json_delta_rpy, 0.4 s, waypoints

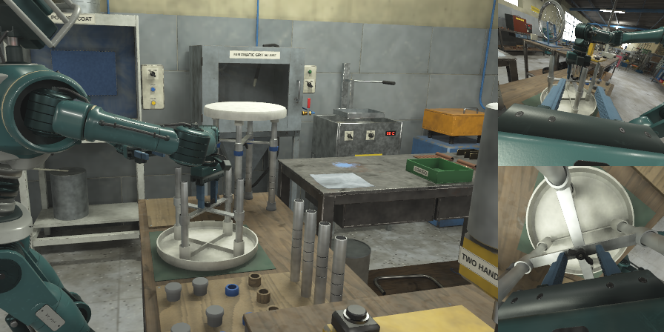R 505 -139 153, -1 0 -100, -93 -37 1, 55. L 458 143 250, 12 -99 0, -99 -12 0, 56. Base. Camera -176 -1268 607, 58 78 -25, 81 -59 2

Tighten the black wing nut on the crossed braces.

{"right": {"position": {"x": 0.3, "y": -0.4, "z": 1.0}, "rotation": {"roll": 0.1, "pitch": 0.0, "yaw": 49.1}}, "left": {"position": {"x": 0.0, "y": -0.3, "z": -0.1}, "rotation": {"roll": -0.2, "pitch": 0.4, "yaw": 0.4}}, "base": {"forward": -0.4, "left": -0.1, "turn_left": 0.0}}
